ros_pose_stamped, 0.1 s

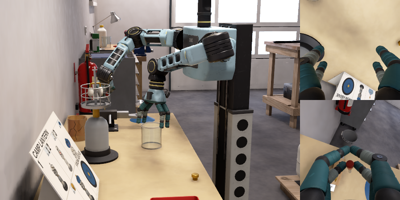R 444 -447 165, -14 -82 -56, -95 -6 32, 0, tips 18 -6 131, 19 7 130, -19 14 131, -19 -15 131. L 364 249 166, 13 10 -99, -60 80 0, 99, tips 19 58 131, 19 -57 131, -19 -57 132, -19 57 131. Base. Camera 783 1776 614, -25 -94 -22, -97 26 0
right_pose: {position: {x: 0.4435, y: -0.4471, z: 0.1645}, orientation: {x: 0.690, y: -0.551, z: 0.227, w: 0.411}}
right_gripper: {position: 0.0000}
right_thumb: {thumb_x: 0.0185, thumb_y: -0.0062, thumb_z: 0.1306}
right_index: {index_x: 0.0186, index_y: 0.0069, index_z: 0.1302}
right_middle: {middle_x: -0.0186, middle_y: 0.0143, middle_z: 0.1313}
right_ring: {ring_x: -0.0186, ring_y: -0.0147, ring_z: 0.1312}
left_pose: {position: {x: 0.3636, y: 0.2490, z: 0.1663}, orientation: {x: -0.317, y: 0.945, z: 0.028, w: 0.081}}
left_gripper: {position: 0.0988}
left_thumb: {thumb_x: 0.0187, thumb_y: 0.0576, thumb_z: 0.1312}
left_index: {index_x: 0.0186, index_y: -0.0575, index_z: 0.1312}
left_middle: {middle_x: -0.0186, middle_y: -0.0574, middle_z: 0.1315}
left_ring: {ring_x: -0.0186, ring_y: 0.0575, ring_z: 0.1311}
base: {forward: 0.0000, left: 0.0000, turn_left: 0.000}

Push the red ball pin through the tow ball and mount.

right_pose: {position: {x: 0.4435, y: -0.4205, z: 0.1766}, orientation: {x: 0.753, y: -0.477, z: 0.172, w: 0.419}}
right_gripper: {position: 0.0001}
right_thumb: {thumb_x: 0.0185, thumb_y: -0.0042, thumb_z: 0.1299}
right_index: {index_x: 0.0186, index_y: 0.0035, index_z: 0.1286}
right_middle: {middle_x: -0.0186, middle_y: 0.0076, middle_z: 0.1292}
right_ring: {ring_x: -0.0186, ring_y: -0.0086, ring_z: 0.1291}
left_pose: {position: {x: 0.3636, y: 0.2489, z: 0.1664}, orientation: {x: -0.317, y: 0.945, z: 0.027, w: 0.080}}
left_gripper: {position: 0.0986}
left_thumb: {thumb_x: 0.0187, thumb_y: 0.0569, thumb_z: 0.1312}
left_index: {index_x: 0.0186, index_y: -0.0569, index_z: 0.1312}
left_ring: {ring_x: -0.0186, ring_y: 0.0577, ring_z: 0.1311}
base: {forward: -0.0002, left: -0.0001, turn_left: 0.000}
